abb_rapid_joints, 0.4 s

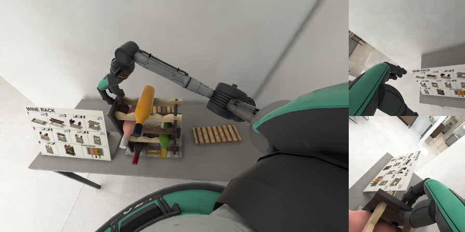R joints 56 22 -50 90 60 -75 -8, 514 10 359, 1 -1 -100, 53 85 -1, 8, tips 15 35 125, 24 58 125, 6 58 125, -10 43 55, -22 42 50. L joints 69 47 -14 96 53 -115 15, 484 356 626, 0 0 -100, -100 0 0, 96, tips 15 12 123, 21 -106 124, 4 -106 125, -13 -107 122, -28 -104 102. Torso joints 425. Base. Head -27 50. Camera 70 -34 720, 57 -29 -77, -45 -89 0
T_ROB_R: MoveAbsJ [56.1,21.8,-50.2,90.2,60.1,-75.3,-7.7], vmax, fine, tool0;
T_ROB_R: g_MoveTo 8.0;
T_ROB_R: Set_thumb [15.0,35.0,124.7];
T_ROB_R: Set_index [24.0,57.8,125.3];
T_ROB_R: Set_middle [6.1,58.2,124.8];
T_ROB_R: Set_ring [-10.2,42.9,55.4];
T_ROB_R: Set_little [-22.2,42.1,50.4];
T_ROB_L: MoveAbsJ [69.0,46.6,-13.9,96.0,53.3,-115.0,15.4], vmax, fine, tool0;
T_ROB_L: g_MoveTo 96.0;
T_ROB_L: Set_thumb [15.0,12.0,123.1];
T_ROB_L: Set_index [21.1,-105.7,124.2];
T_ROB_L: Set_middle [4.0,-106.2,125.3];
T_ROB_L: Set_ring [-12.6,-106.9,121.5];
T_ROB_L: Set_little [-28.1,-104.4,102.2];
Set_torso [424.8];
Set_base [0.0,0.0,0.0];
Set_head [-26.9,50.0];

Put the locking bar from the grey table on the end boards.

T_ROB_R: MoveAbsJ [55.9,21.8,-50.3,90.2,60.1,-75.3,-7.8], vmax, fine, tool0;
T_ROB_R: g_MoveTo 13.6;
T_ROB_R: Set_thumb [14.9,32.0,124.7];
T_ROB_R: Set_index [23.9,60.9,125.2];
T_ROB_R: Set_middle [6.2,61.2,124.7];
T_ROB_R: Set_ring [-10.6,42.3,56.0];
T_ROB_R: Set_little [-21.8,42.1,50.3];
Set_head [-26.8,50.0];
